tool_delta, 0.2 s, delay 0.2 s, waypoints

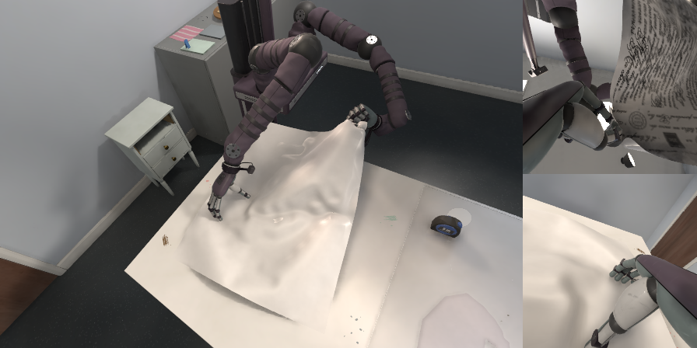R -218 841 449, 13 96 -23, -77 -5 -63, 114, tips 14 -25 137, 21 110 140, 4 109 140, -13 111 136, -28 110 119. L 245 664 638, -29 -52 -81, 77 38 -52, 0, tips 17 -35 140, 16 -45 142, 7 -38 65, -9 -36 58, -23 -35 52. Camera 1754, -11 81 57, 99 13 0

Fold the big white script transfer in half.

R475478493497499507500t498499500i500500500m500501500r500500500l500502499 L500500500500500501500t499489496i502512494m500500500r500500500l500500501
